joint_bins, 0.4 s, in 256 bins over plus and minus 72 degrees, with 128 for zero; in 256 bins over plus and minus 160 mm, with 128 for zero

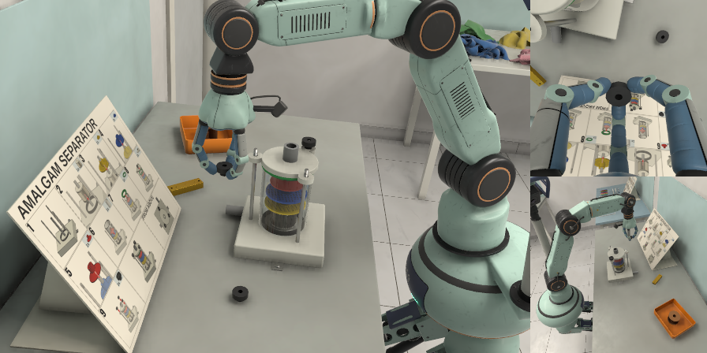R joints -17 17 69 -3 84 -48, 500 142 215, 0 1 -100, 42 91 1, 23, tips 0 -19 146, 17 10 146, -17 10 146. Torso joints 155. Base. Camera 487 968 685, -6 -86 -51, -100 3 7

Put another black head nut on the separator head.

134 119 133 129 131 51 14 128 128 128 128 128 128 128 128 128 128 128 128 128
